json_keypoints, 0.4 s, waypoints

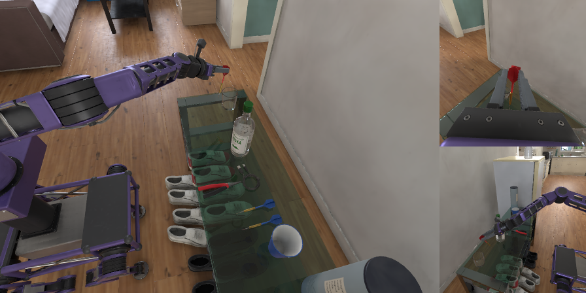R 791 322 247, 78 45 -43, 54 -84 11, 22. Camera 554 -433 753, 19 57 -80, 97 -26 4
{"arm": {"points": [696.8, 268.4, 299.2, 779.7, 339.4, 245.1, 802.1, 304.5, 249.8]}}

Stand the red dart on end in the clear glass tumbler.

{"arm": {"points": [716.0, 299.1, 302.7, 810.8, 361.4, 260.4, 824.7, 332.4, 261.0]}}
